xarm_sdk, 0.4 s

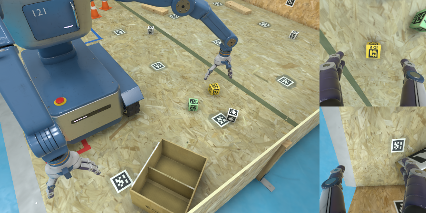R 558 -161 231, 0 0 -100, 0 100 0, 126, tips 0 -75 146, 12 74 147, -12 74 147. L 357 726 139, 0 0 -100, -41 -91 0, 126, tips 0 75 145, 12 -74 147, -12 -74 147. Camera 946 -107 881, -56 40 -72, 57 82 1
right.set_servo_cartesian([558.4, -161.0, 231.2, -179.9, 0.1, 179.8])
right.set_gripper_position(850)
right.move_thumb(0.0, -74.9, 145.6)
right.move_index(11.5, 73.6, 146.7)
right.move_middle(-11.5, 73.6, 146.7)
left.set_servo_cartesian([356.5, 725.7, 139.1, 179.8, 0.2, -24.5])
left.set_gripper_position(850)
left.move_thumb(0.0, 75.1, 145.5)
left.move_index(11.5, -74.0, 146.6)
left.move_middle(-11.5, -74.1, 146.6)

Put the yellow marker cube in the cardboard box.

right.set_servo_cartesian([558.2, -160.6, 231.1, -179.9, 0.0, 179.8])
left.set_servo_cartesian([355.8, 725.6, 138.7, 179.8, 0.2, -24.5])
left.move_thumb(0.0, 75.1, 145.4)
